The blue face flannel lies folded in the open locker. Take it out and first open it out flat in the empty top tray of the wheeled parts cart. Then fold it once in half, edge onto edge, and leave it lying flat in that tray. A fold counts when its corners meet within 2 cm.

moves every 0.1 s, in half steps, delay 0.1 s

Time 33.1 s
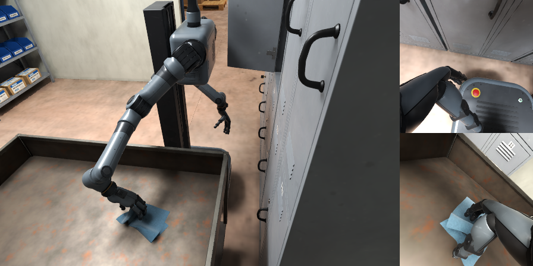C537 R418713411501600499598499478089t517494624i528599625m506600625r483599622e424635489 L522758601458569442429435474096t517513622i529394623m506393625r482393621e459648637

Ri501507498r499508499
Rt500497499m500503500
hold
Rt500504501i500498500m500495499r500495500
R502496496t500505502m500495500
R503492494t500509502i500497500m500491500r501494500
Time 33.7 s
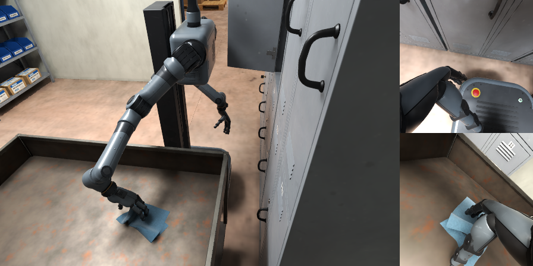C537 R418713411501600500598499478096t517488622i529601625m506606625r482605621e424635489 L522758601458569442429435474096t517513622i529394623m506393625r482393621e459648637

R505492491t500508501i500500499m500494500r501495500
R503494492500500502500t500511500i500497498m500491500r501491500
R503496492t500511500i500496498m500489500r501487500
R505498491t500511500m500488500r501488500
R505500489t500511500i499494499m500488500r501488500
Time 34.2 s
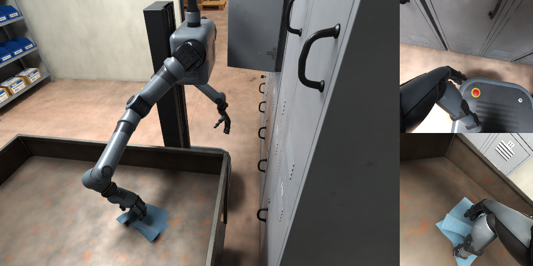C537 R419712409500600500598500478072t517503624i528591626m506592625r483592621e424635488 L522758601458569442429435474096t517513622i529394623m506393625r482393621e459648637

R505502491t500511500i499490500m500488500r501488500
R503504496t500509500i499489500m500494500r500495500
R500506498t500502500i499489500m500495500r500495500
Rt500502500i500495500m500497500
Ri500499500m500499500r500495500
